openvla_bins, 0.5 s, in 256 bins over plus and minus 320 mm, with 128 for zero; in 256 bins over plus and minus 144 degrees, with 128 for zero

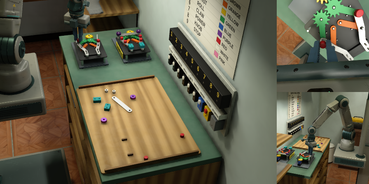R -286 -256 1882, -3 80 60, 94 23 -25, 14. Base. Camera 1038, 3 -80 -60

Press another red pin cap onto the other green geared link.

128 131 130 128 128 128 14 128 128 128
